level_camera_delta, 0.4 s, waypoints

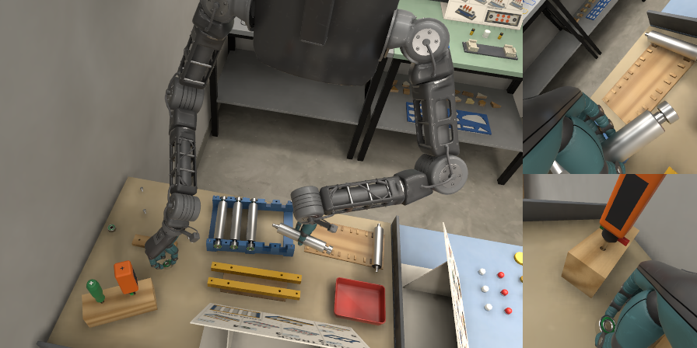R -215 1146 572, 15 99 -5, -91 12 -41, 10, tips 16 30 124, 15 65 125, 7 44 71, -10 40 62. L 185 1046 617, -17 95 -25, -42 -30 -86, 26, tips 15 -26 124, 22 -67 125, 3 -67 126, -13 -66 121. Base. Camera 1211, 5 78 63, 100 -6 0

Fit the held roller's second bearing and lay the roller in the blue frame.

R591457544482506444490t501511497i502488497m500500495r500501495 L500500500500500500486t499478493i500511497m500507498r500505499 B500500500
